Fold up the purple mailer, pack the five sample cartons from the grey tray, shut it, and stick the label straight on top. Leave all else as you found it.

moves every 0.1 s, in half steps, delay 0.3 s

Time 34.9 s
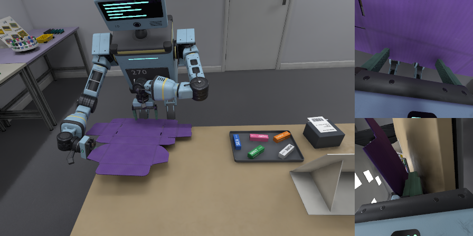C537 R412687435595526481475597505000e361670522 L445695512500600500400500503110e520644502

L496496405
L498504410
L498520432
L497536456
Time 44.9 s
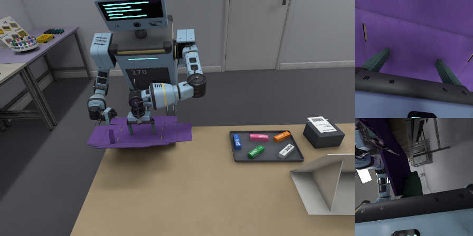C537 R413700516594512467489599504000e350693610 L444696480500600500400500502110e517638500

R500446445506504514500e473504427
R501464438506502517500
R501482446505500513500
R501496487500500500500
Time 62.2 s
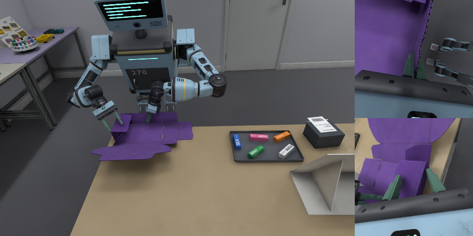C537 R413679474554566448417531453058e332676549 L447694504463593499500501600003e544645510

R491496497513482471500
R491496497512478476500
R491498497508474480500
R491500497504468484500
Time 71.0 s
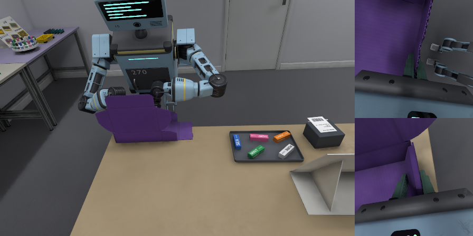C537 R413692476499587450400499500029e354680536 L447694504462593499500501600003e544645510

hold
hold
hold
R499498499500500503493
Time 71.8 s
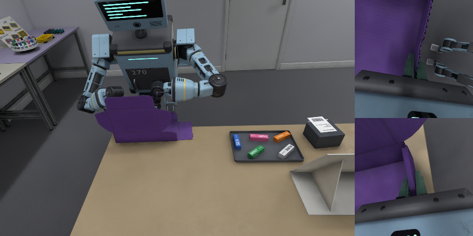C537 R411691476499587451400499500009e353680536 L447694504462593499500501600003e544645510

hold
hold
hold
R500500500500500500504
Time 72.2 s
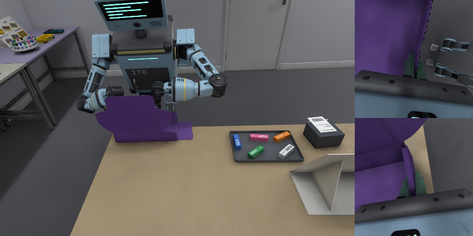C537 R411691476498587450400498500009e352680536 L447694504462592499500501600003e545645510

hold
R500508500
R500518500
R497524500
R497532500
R499540501
R499542501
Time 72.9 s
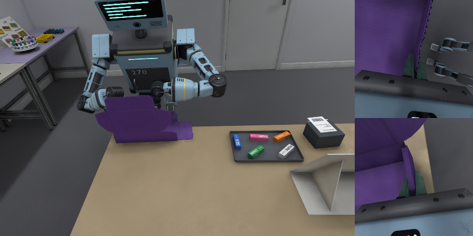C537 R411692476499587450400499500010e352680536 L448694504463593499500501600003e544645510

R497538500
hold
hold
hold
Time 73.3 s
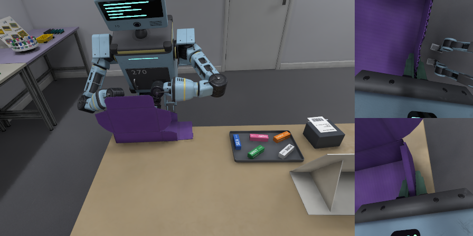C537 R411694476499587451400499500010e352681537 L448694504463593499500501600003e544645510

Le497528509
Le493554519
Le489562523
Le485562524
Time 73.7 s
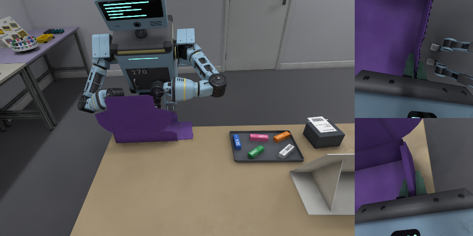C537 R411694476499587451400499500010e352681537 L447694504463593499500501600003e544645510

Le482562527
Le479560527
Le475558529
Le471556530
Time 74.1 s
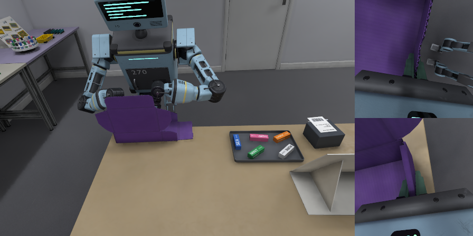C537 R411694476499587451400499500010e352681537 L447694504462593499500501600003e542658515

Le468554531
Le475538523
hold
hold
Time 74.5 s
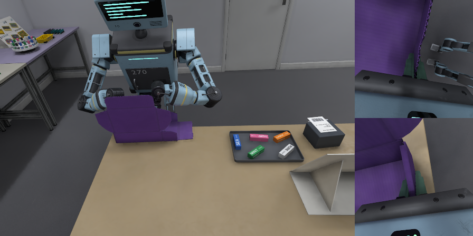C537 R411694476499587451400499500010e352681537 L447694504462593499500501600003e538670521

hold
R497520497499502504490 L500502500504500498519
R497510497500502506500 L503494500
R497506497 L518460498
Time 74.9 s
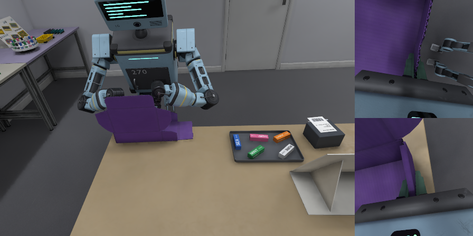C537 R411694476499587451400499500009e352681537 L447694504462593498500502600003e535675524

L537426496503502500500e525456474
L551418499e550430468
L561424505501500501493e559434481
L573452519504496501500e568464515
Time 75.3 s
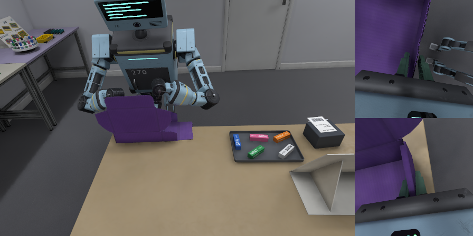C537 R411694476498587451400498500009e353681537 L450688504463593500500500600022e535674523

L583484529506490503492
L587510530507484507500
L584526528510480512495
L568548515510480518500
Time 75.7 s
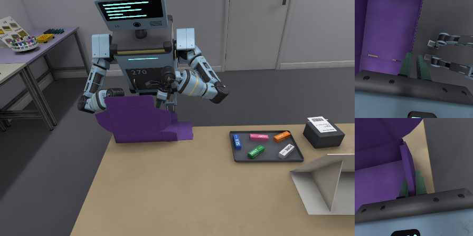C537 R411694476498587451400498500009e353681537 L465674507462593501498498600008e548662521

L549562497510480521500
L528548471512482517500
L507524449510486512500
L493508438507488510500
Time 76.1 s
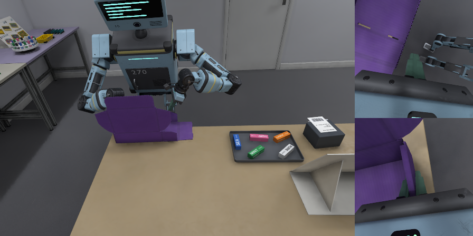C537 R411694476498587452400498500009e353681537 L481682512452588501484490598000e569661541

L484502438509488508500
L469500446510486510500
L455500454509484511500
L444500472510484512500
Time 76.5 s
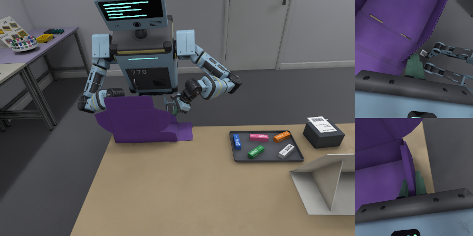C537 R411694476497588452400498502009e353681537 L482687501443582502475481595000e571663547

L436500489513482512500
L438500507515482514500
L445500523515484514500
L463502536512488511500
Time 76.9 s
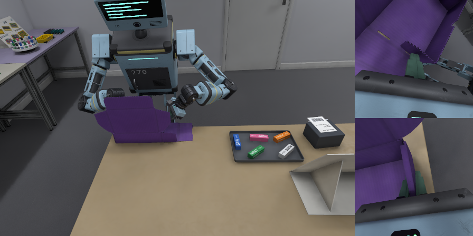C537 R411694476497588452400497502009e353681537 L472687493436577502466470589000e563668540

L480502536509490511500
L504500498512486508500
L524500463517484505500
L544500454523480505500
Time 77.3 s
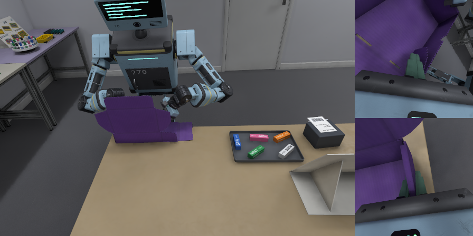C537 R411694476497588452400498501009e353681537 L462687498430571501460459582000e558674540

L558500465526478508500
L567500478526478508500
L570500490526478508500
L568500493526478508500
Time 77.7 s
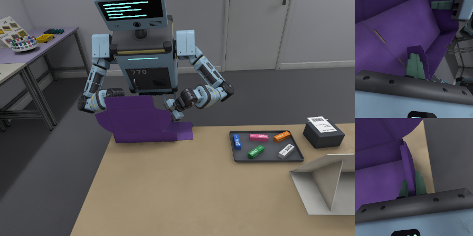C537 R411694476498588452400498500009e353681537 L469686492426567501452445568000e560673543

L562502490527478506500
L553502482526476505500
L545500476524474504500
L535500469521472504500
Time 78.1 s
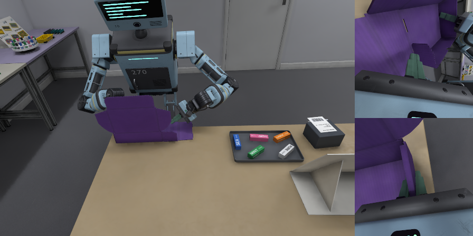C537 R411694476498588452400498500009e353681537 L484686490422562501445431547000e568670550

L529502461518470504500
L520502456518470504500
L514500447518470504500
L505500431518470504500
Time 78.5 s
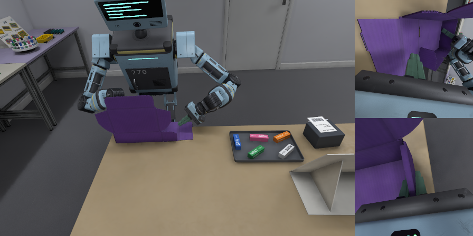C537 R411694476498588452400498500009e353681537 L493686484420560495441423522000e571667553

L498502418517472505500
L488502417514474505500
L477504423511476505500
L449506452504484504500
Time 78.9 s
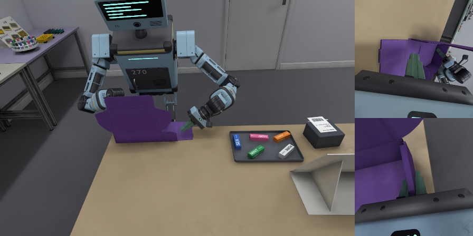C537 R411694476498588452400498501009e353681537 L495686470420559485441419497000e569667549

L432508485500492503500
L451502520
L481496546
L494496558
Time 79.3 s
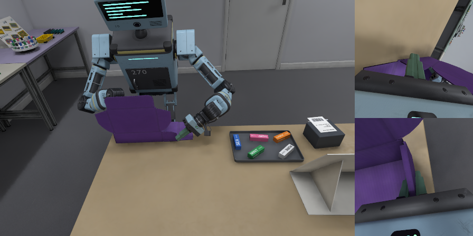C537 R411694476498588452400498501009e353681537 L487688457421557478446418483000e560670539

L487496560
L472496553e519500526
L457496545
L444496530
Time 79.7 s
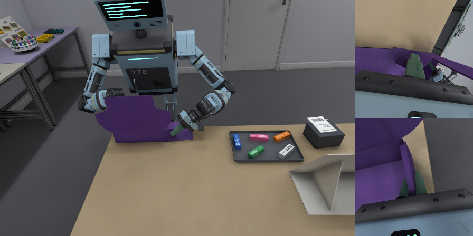C537 R411694476498588452400498500009e353681537 L482687467421557477446418483000e562672544

L437498514
L438500496
L443502479
R499506499 L458504466
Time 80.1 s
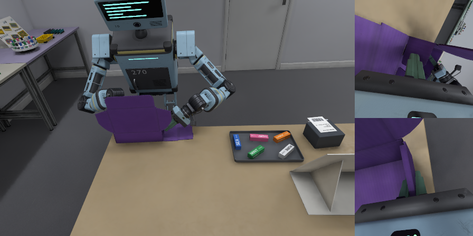C537 R411694476498588452400498500009e353681537 L472686475421557477446418483000e563673547

L476504464
L503500497
L525496535
L549496544
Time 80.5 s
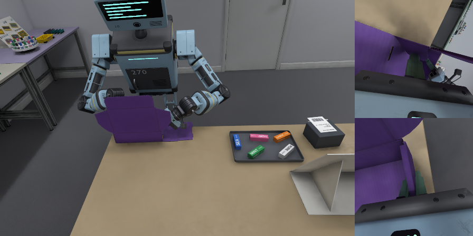C537 R411694476498588452400498501009e353681537 L462687470421556477446417483000e554676539

L567498534
L584500516
L594500506
L595502510500498503500
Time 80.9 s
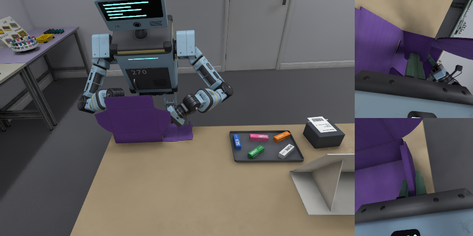C537 R411694476498588452400498501009e353681537 L469686476421557477446418483000e558675544

L591504523499498504500
L582508545497496506500
L568510562497494509500e558444590
L548510562496496510500e549442582
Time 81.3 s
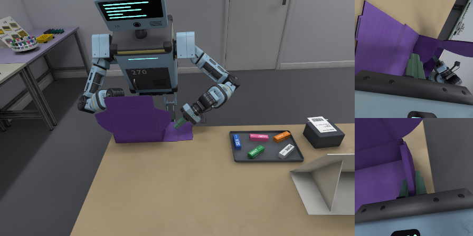C537 R411694476498588452400498501009e353681537 L489686479420555476447417483000e571669555

L534510557496496510500
L527510556497494509500
L523510560499494510500e497506585
L519512565497496511500e471542600
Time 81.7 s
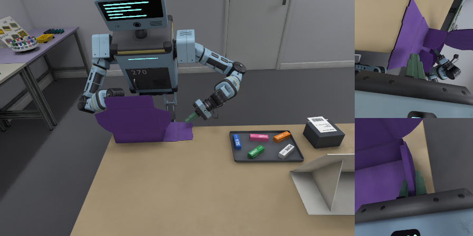C537 R411694476498588452400498501009e353681537 L502688492418549472453413484000e583658573

L517512560497496509500e466540594
L509508534
L502504510
L500502500501500501500
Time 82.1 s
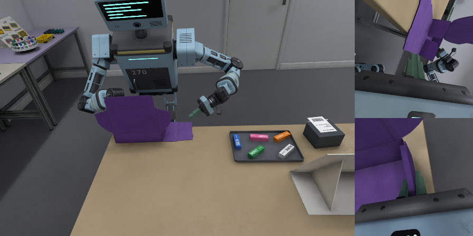C537 R411694476498588452400498501009e353681537 L507689505416542467461409484000e582658592

hold
L500502500500500500500
L499510499
L497538497499498504500
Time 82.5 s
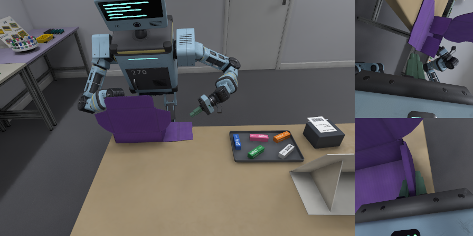C537 R411694476498588452400498501009e353681537 L508690508415541466462409484000e580660599

L497558492497496506500
L494552480499496504500
L488534469
L479516464500498500500
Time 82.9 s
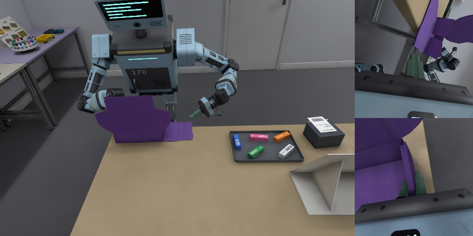C537 R411694476498588452400498501009e353681537 L507696508415539465464408484000e578663599

L479498467
L492474482
L503456494497502500500
L501448496490510496500
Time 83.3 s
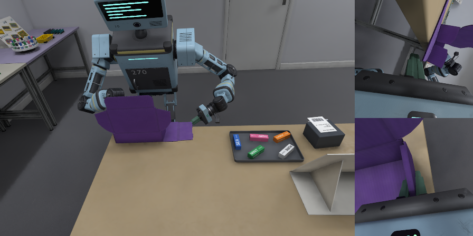C537 R411694476498588452400498501009e353681537 L504702501415538464466407484000e574670595

L496448493483520492500
L491454489476524491500
L490464488473524491514
L490472488472526492506
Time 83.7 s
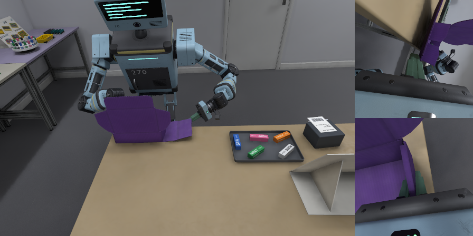C537 R411694476497588452400498502009e353681537 L504692499414538466463408491000e576668591

L491478486472526492510
L490484485473524494500
L490486485473524494511
L490488482472524495500
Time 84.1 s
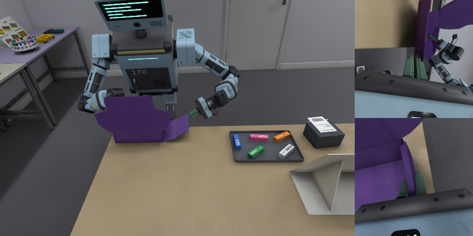C537 R411694476497588452400498502009e353681537 L502685497411538475457411518002e577668583

L488490478472524495510
L488492475473526496500
L488492472474526498511
L488494469474526498500
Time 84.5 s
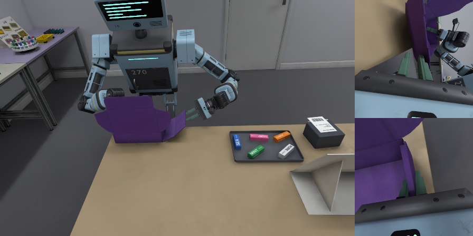C537 R411694476497588452400498502009e353681537 L500682493409538484459420544026e575670575

L486494468474528498511
L485494466476528499500
L484494465476528499512
L479494461477530501500
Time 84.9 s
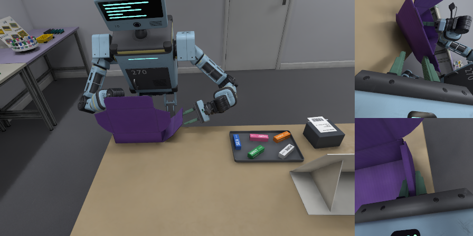C537 R411694476497588452400498502009e353681537 L497680487407538496470432567047e570674563

L473492458480532503514
L464492457486532503500
L452490457490534502513
L438490461493536502500
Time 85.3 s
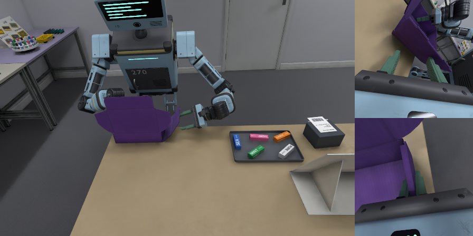C537 R411694476497588452400498502009e353681537 L493679479408537511488446583070e562675548

L428490468497536503504
L426494482504534501500
L431496495511528497490e432464441
L448498506515514493500e462480470
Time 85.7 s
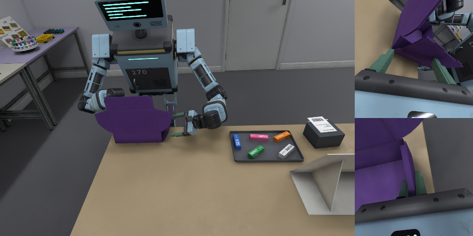C537 R411694476497588452400498502009e353681537 L482677470413536534514452587094e547671528

L466498509515496493487e493504499
L480500509511478494500e522526526
L482502508507466496500e536536543
L483504506503462497500
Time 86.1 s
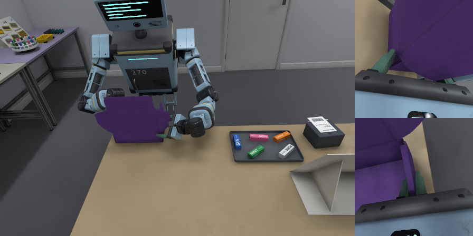C537 R411694476498588452400498501009e353681537 L470676469420534550526444579079e533664515

L486504506500462500497
L485506505497462500500
L486508503494464497497
L487510502491464495500
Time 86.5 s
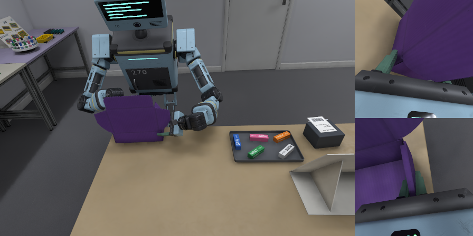C537 R411694476499588452400498500009e352681537 L468676469411535529504442581074e540670522

L489514500488466489496
L490516499485468483500
L490518499485470481497
L494518500485474475500
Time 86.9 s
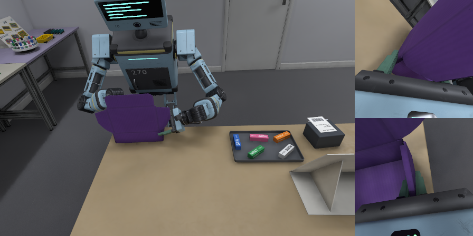C537 R411694476498588452400498500009e352681537 L466677469407538502480447583070e547676533

L497518500488478469500
L500518500489480468500
L503516500491482466497
L504516501491484463500
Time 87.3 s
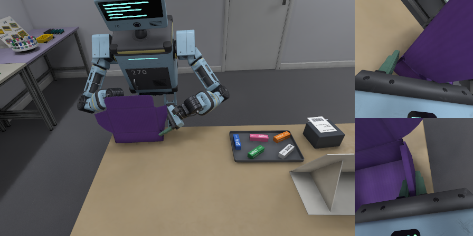C537 R411694476498588452400498500009e352681537 L465679468416550478456463582067e552677539

L506516503493484463500
L507516504495482465500
L507514507499478466497
L506514511505474472500
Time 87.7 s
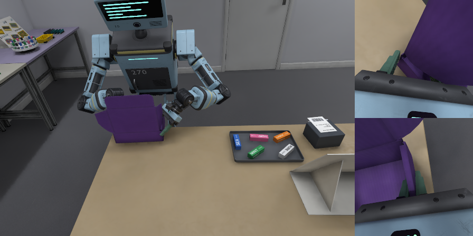C537 R411694476498588452400498500009e352681537 L465682468435567464439482577064e554674537

L505514513508470477495
L505514515509466481500
L501516520511464486493
L499518518510464490500
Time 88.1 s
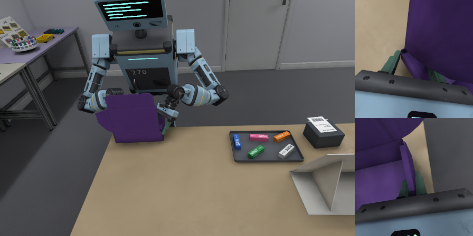C537 R411694476499588452400498499009e352681537 L467684469458579455424496564059e549673531

L498520520510464496493
L498520520510464498500
L495520520507464498496
L496518516507462498500
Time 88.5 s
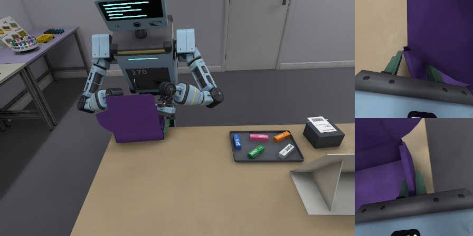C537 R411694476500588452400498498010e352681537 L468686471479584450409501541051e542675528

L498520514508466500490
L502524510506474500493
L499524510504484501490
L503516506503492500488
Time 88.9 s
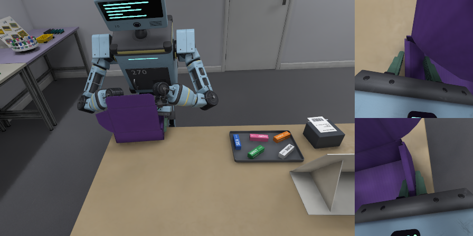C537 R411694476499588452400499498010e352681537 L468689474494586449401501513042e534678527

L506504503504500501490
L506498503504502501490
L504494501501502501490
L503496503500502500490
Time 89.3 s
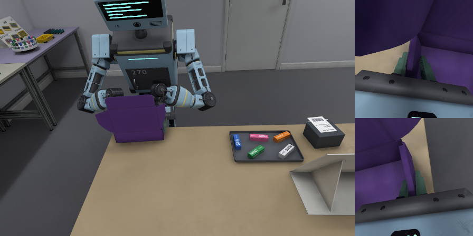C537 R411694476499588452400498499010e352681537 L469691475500587450400501502028e531680528

L500498503500502500490
L499498504500502500490
L499498504500502500490
L497498503500502500490
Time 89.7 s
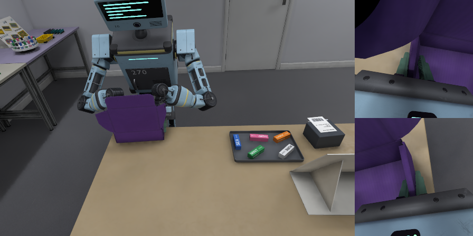C537 R411694476499588452400499499010e352681537 L470691475499587451400500502022e532680528

L497498503500502500490
L497496503499502499491
L497496503499504499491
L497496503500504500491
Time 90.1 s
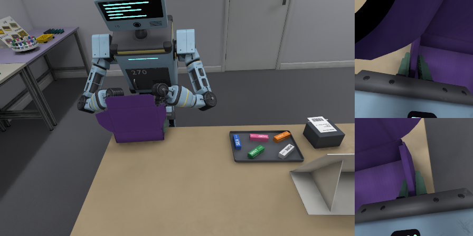C537 R411694476499587452400498499010e352681537 L471691475499587451400500501018e532680528

L496498504500504500492
L494498503499504499493
L494498503499504499493
L493498504500502500493
